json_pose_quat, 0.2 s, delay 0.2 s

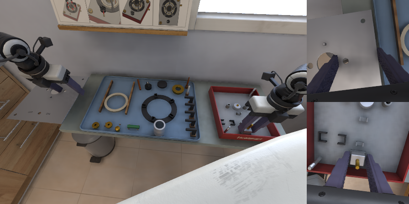R 245 -453 39, 0 0 -100, -42 -91 0, 36. L 632 169 89, 28 -13 -95, -43 -90 0, 81. Base. Head -20 52. Camera 141 -26 518, 58 -21 -79, -34 -94 0
{"right": {"position": [0.245, -0.453, 0.039], "rotation": [0.001, 0.977, -0.215, 0.001], "gripper": 0.036}, "left": {"position": [0.632, 0.169, 0.089], "rotation": [0.035, 0.963, -0.220, 0.152], "gripper": 0.081}, "base": [0.000, 0.000, 0.000], "head": [-0.350, 0.906]}

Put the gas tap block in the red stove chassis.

{"right": {"position": [0.245, -0.453, 0.045]}, "left": {"position": [0.632, 0.169, 0.091], "rotation": [0.031, 0.963, -0.221, 0.151], "gripper": 0.071}, "head": [-0.349, 0.904]}
